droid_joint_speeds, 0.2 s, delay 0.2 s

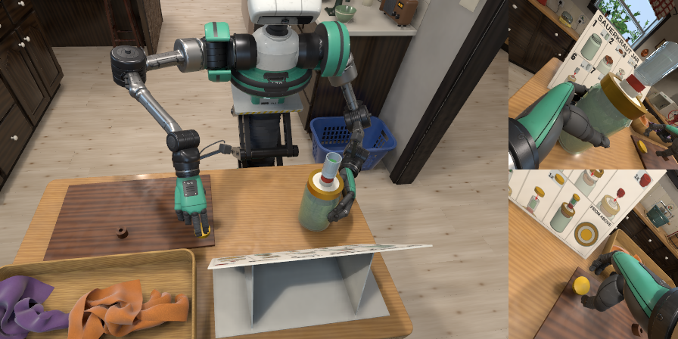R joints 116 63 -114 98 -105 50 -141, 593 -292 67, 0 1 -100, 100 7 0, 53, tips 15 13 124, 24 81 126, 6 81 125, -10 40 66, -21 39 60. L joints 23 29 -23 109 46 -29 71, 583 49 90, 28 -94 -20, -96 -28 -1, 93, tips 15 8 124, 20 -100 126, 4 -99 126, -13 -98 123, -28 -94 107. Torso joints 233. Base. Camera 1069 -250 760, -67 14 -73, 15 99 5

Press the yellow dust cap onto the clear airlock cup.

[-0.15, -0.05, -0.06, -0.02, -0.22, -0.13, 0.15, 0.45, 0.000, 0.000, 0.000, 0.000, 0.000, 0.000, 0.000, 0.000, 0.000, 0.000, 0.000, 0.000, 0.000, 0.000, 0.000, 0.00, 0.00, 0.00, 0.00, 0.00, 0.00, 0.00, 0.19, 0.000, 0.000, 0.000, 0.000, 0.000, 0.000, 0.000, 0.000, 0.000, 0.000, 0.000, 0.000, 0.000, 0.000, 0.000, 0.000, 0.000, 0.000, 0.00]
